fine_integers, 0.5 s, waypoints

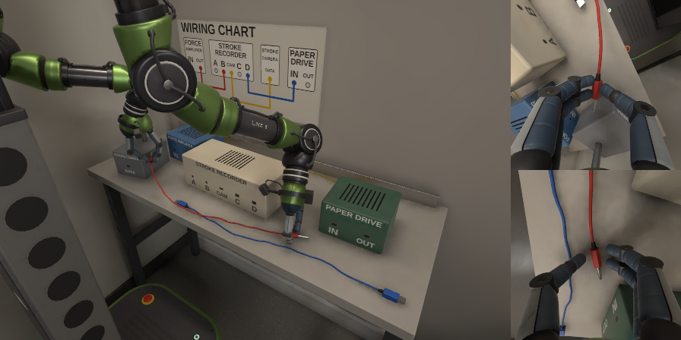R 301 -407 18, 0 0 -100, 95 31 1, 28, tips 0 -23 146, 12 22 147, -12 22 147. L 262 69 109, 14 -10 -99, -78 60 -17, 6, tips 0 13 144, 12 -10 145, -12 -10 145. Base. Camera -225 -684 561, 69 50 -52, 58 -82 -2
30121,-40735,1814,18447,25411,99,2819,0,-2332,14577,1152,2231,14682,-1151,2165,14681,26161,6939,10908,-13475,27418,-2299,636,0,1337,14395,1152,-994,14507,-1152,-1025,14519,0,0,0

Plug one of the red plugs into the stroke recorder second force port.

29959,-40616,1456,17188,26240,-19,2764,0,-2323,14581,1151,2146,14680,-1152,2153,14687,26138,6955,10918,-13472,27415,-2311,0,0,-1103,13170,1151,1357,13151,-1151,1290,13252,0,-8,-3
